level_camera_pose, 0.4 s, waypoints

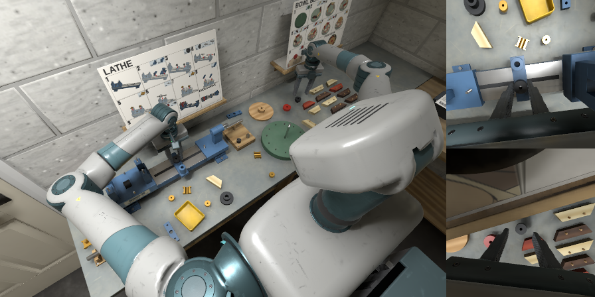R 440 856 988, -1 100 -1, 99 1 16, 59. L -188 824 529, 0 100 0, -82 0 -57, 33. Base. Camera 926, 1 82 58, 100 -1 0
R610714497499600499599501516059 L453706382500600500418500443033 B500500500

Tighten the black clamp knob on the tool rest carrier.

L453706382500600500416500446028
